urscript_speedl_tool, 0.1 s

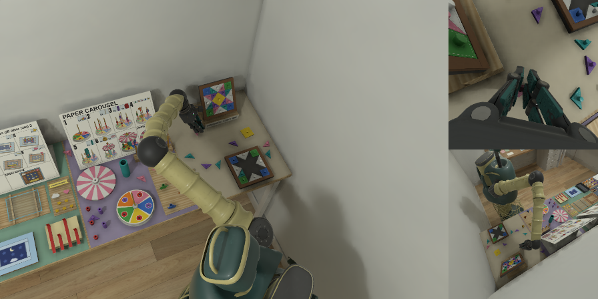R 21 1602 1087, 48 87 -14, -28 0 -96, 10. Base. Camera 2452, 8 85 51, 100 -10 0

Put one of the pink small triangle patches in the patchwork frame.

speedl(in_tool([0.143, 0.041, -0.053, -0.03, -0.02, 0.08]), a=5)
rq_move(255)
set_base([0.000, 0.000, 0.00])
